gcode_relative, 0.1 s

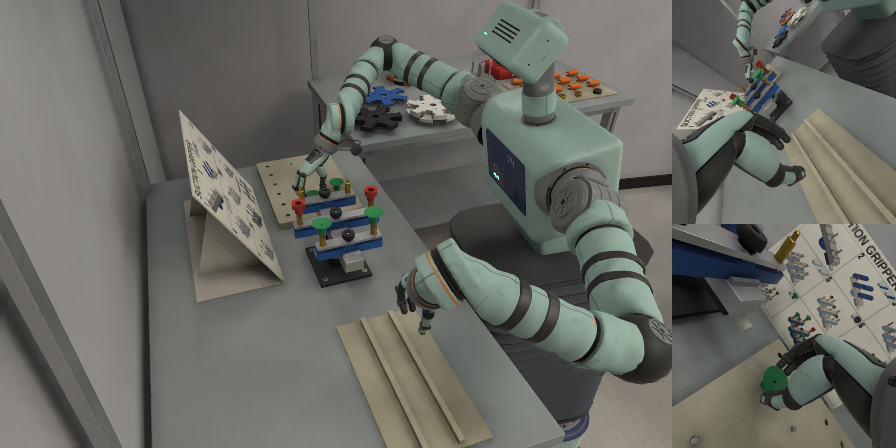R 534 -206 43, 0 0 -100, 94 34 0, 34, tips 14 13 105, 18 60 105, 3 60 105. L 441 356 140, 1 0 -100, -13 99 0, 36, tips 13 -15 104, 18 -64 105, 3 -63 105. Base. Camera 656 911 750, -13 -80 -58, -98 18 -3

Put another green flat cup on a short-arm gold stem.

T1 G91 G1 X-0.1 Y0.3 Z9.4 A0.0 B0.0 C0.0 S20.0
T2 G91 G1 X0.0 Y0.0 Z0.0 A0.0 B0.0 C0.0 S35.9
